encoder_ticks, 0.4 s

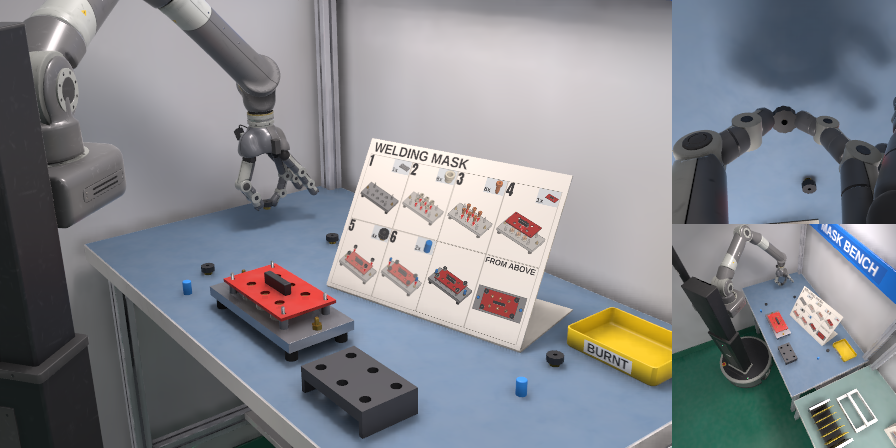R joints -9 58 -31 90 26 50 -17, 650 -127 71, 1 0 -100, 82 -58 1, 19, tips 0 -22 175, 30 112 167, 0 20 177, -30 112 167. Torso joints 893. Base. Camera -993 -842 685, 89 30 -36, 31 -95 -3
1942,2708,1700,3072,2349,2614,1855,19,0,-22,175,30,112,167,0,20,177,-30,112,167,893,0,0,2048

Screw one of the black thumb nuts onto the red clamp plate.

1950,2577,1678,3206,2316,2605,1754,4,0,5,163,30,100,175,0,-22,155,-30,100,174,891,0,0,2048
